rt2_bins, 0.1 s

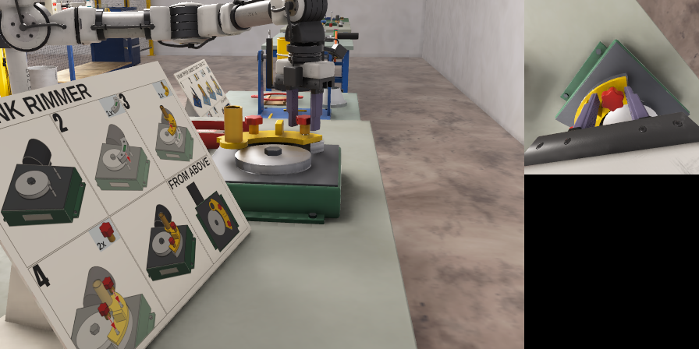R 869 -132 117, 1 0 -100, 80 -59 0, 46. Base. Camera 929 -1251 369, -12 94 -31, 99 13 -1

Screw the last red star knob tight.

0 128 128 128 128 128 172 149 128 128 128
